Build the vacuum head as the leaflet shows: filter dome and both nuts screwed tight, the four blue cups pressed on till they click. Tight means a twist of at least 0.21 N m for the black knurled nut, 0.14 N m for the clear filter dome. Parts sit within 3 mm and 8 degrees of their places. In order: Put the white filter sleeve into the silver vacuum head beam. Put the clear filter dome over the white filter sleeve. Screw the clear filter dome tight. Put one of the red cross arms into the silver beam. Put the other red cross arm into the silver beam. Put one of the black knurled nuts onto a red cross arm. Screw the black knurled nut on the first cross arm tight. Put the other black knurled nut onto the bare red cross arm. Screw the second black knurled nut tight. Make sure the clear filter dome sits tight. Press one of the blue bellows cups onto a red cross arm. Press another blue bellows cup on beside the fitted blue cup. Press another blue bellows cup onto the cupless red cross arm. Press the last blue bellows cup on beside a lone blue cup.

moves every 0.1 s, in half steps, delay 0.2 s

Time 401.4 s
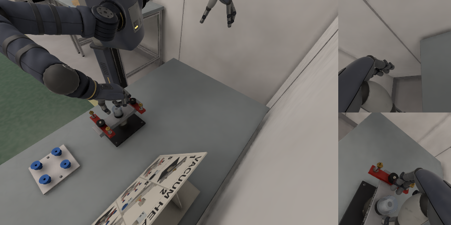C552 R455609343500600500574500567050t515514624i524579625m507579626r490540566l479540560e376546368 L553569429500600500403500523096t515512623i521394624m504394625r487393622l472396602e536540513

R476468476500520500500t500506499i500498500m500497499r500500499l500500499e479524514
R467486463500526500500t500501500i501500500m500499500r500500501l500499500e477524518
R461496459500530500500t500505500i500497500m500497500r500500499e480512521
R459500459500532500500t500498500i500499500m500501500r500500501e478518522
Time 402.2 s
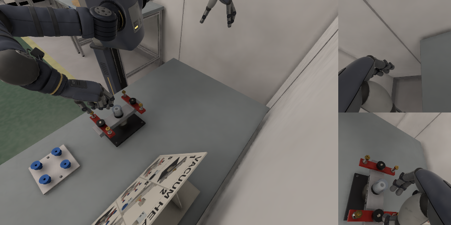C552 R443600330501600500593499537046t515516624i524577625m507578625r490540566l479539560e368553376 L553568429500600500403500523096t515512623i521394624m504394625r487393622l472396602e536540513

R461498457500532500500
R461498457498532500500
R461498455498530500500
R461500455500530500500
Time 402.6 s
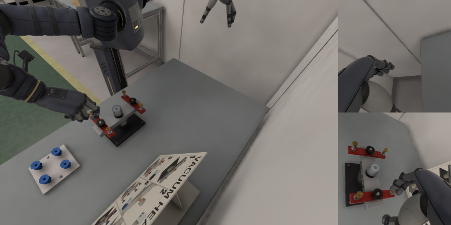C552 R434601321500600500599500513047t515516624i524577625m507578625r490540567l479539560e366553379 L553569429500600500403500523096t515512623i521394624m504394625r487393622l472396602e536540513

R461504457500532500500
R461510461500532502500
R465522465500526502500
R469536465498520500500e500506496
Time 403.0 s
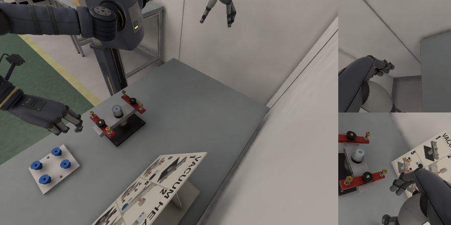C552 R425601311500600500599500490047t515516624i524577625m507578625r490540567l479539560e365552380 L553569429500600500403500523096t515512623i521394624m504394625r487393622l472396602e536540513

R472550468498516500500
R474558472500514500500
R478552474500514500500
R482542479498512500500
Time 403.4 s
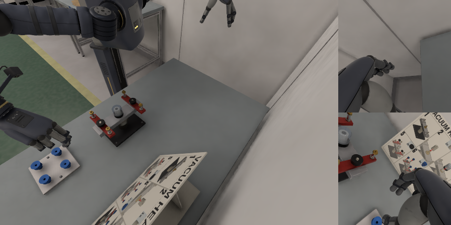C552 R418610304500600500597500475047t515516624i524577625m507578625r490540567l479539560e365556379 L553568429500600500403500523096t515512623i521394624m504394625r487393622l472396602e536540513

R487528485498508502500
R491518491500504502500
R494508496500502500500
hold
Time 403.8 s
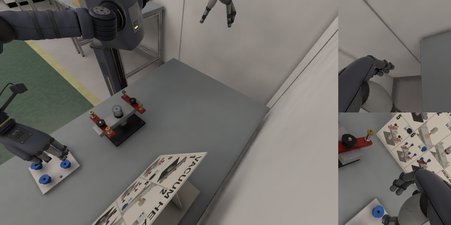C552 R414619299500600500594500467047t515516624i524577625m507578625r490540567l479539560e365559378 L553568429500600500403500523096t515512623i521394624m504394625r487393622l472396602e536540513

R500500500
hold
hold
R500504500
R500508498
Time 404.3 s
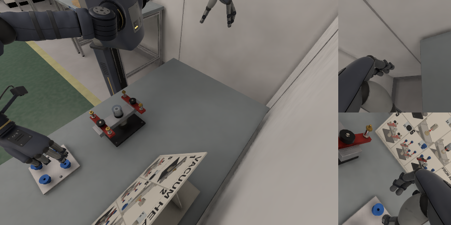C552 R414619299500600500594500467047t515516624i524577625m507578625r490540567l479539560e365559377 L553569429500600500403500523096t515512623i521394624m504394625r487393622l472396602e536540513

R500514498
R498518500
R498522500
R498526500
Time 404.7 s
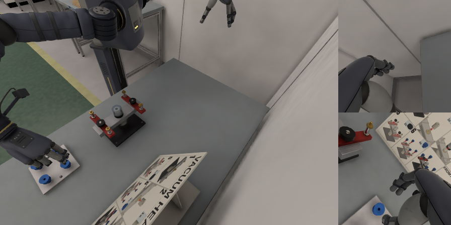C552 R414622299500600500594500467047t515516624i524577625m507578625r490540567l479539560e365561377 L553569429500600500403500523096t515512623i521394624m504394625r487393622l472396602e536540513

R500528500
R500528500
R498526498e502506496
R498526498
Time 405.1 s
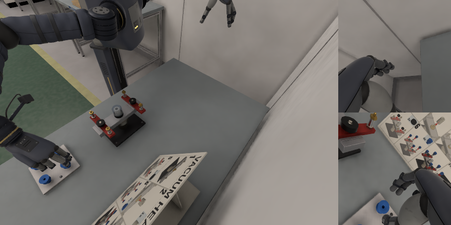C552 R414628299500600500594500467047t515516624i524577625m507578625r490540567l479539560e365564376 L553569429500600500403500523096t515512623i521394624m504394625r487393622l472396602e536540513

R500526498
R500526498
R498522498
R498516498
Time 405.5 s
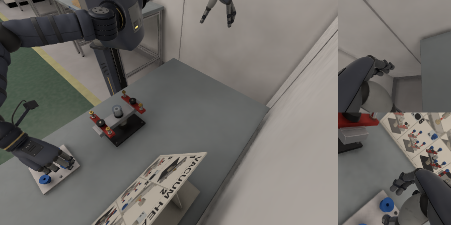C552 R413634298500600500594500467047t515516624i524577625m507578625r490540567l479539560e366566375 L553569429500600500403500523096t515512623i521394624m504394625r487393622l472396602e536540513

R500512500
R502510500
hold
hold
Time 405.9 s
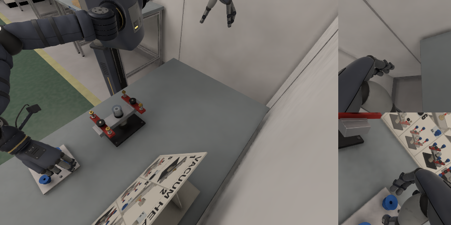C552 R413638298500600500594500467047t515516624i524577625m507578625r490540567l479539560e366568374 L553568429500600500403500523096t515512623i521394624m504394625r487393622l472396602e536540513

hold
R500502502
R500504504
R500504502
R500504500
R502506500
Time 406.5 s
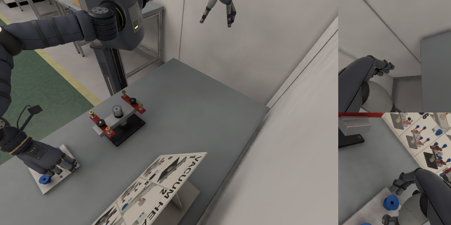C552 R413638298500600500594500467047t515516624i524577625m507578625r490540567l479539560e366568375 L553569429500600500403500523096t515512623i521394624m504394625r487393622l472396602e536540513

R502506500
hold
hold
hold
